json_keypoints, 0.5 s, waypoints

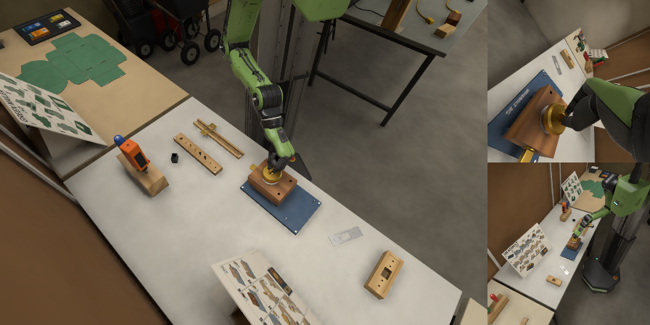R 355 -204 135, 22 -38 -90, 89 45 3, 0, tips 16 36 125, 16 55 126, 6 45 66, -10 42 59. Base. Camera 718 -422 806, -52 17 -84, 30 95 1
{"arm": {"points": [328.4, -159.2, 243.2, 346.4, -208.9, 135.0, 364.3, -199.9, 135.6], "thumb": [15.5, 36.0, 124.6], "index": [16.3, 54.6, 126.0], "middle": [6.2, 44.5, 66.1], "ring": [-10.3, 41.7, 59.0]}, "base": [0.0, 0.0, 0.000]}

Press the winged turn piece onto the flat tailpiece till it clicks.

{"arm": {"points": [330.1, -159.7, 236.5, 346.7, -208.9, 127.9, 364.7, -200.1, 128.5], "thumb": [16.0, 43.9, 121.8], "index": [17.6, 46.4, 123.4], "middle": [6.2, 44.5, 66.0], "ring": [-10.3, 41.7, 58.9]}}
